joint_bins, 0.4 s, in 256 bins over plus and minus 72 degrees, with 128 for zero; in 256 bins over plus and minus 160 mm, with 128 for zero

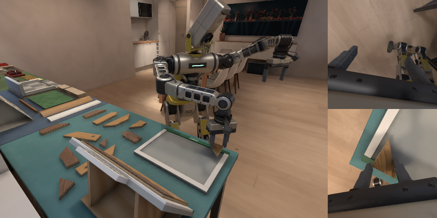R joints 84 11 -88 56 -95 87 49, 565 -75 63, 0 0 -100, -8 -100 0, 48. L joints 21 109 -3 118 115 -98 26, 297 396 251, 0 0 -100, 0 -100 0, 110. Torso joints 381. Base. Camera 1096 -435 531, -88 19 -44, 22 98 -1

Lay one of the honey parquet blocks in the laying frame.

126 127 127 126 127 126 127 101 128 128 128 128 128 128 128 255 128 128 128 128
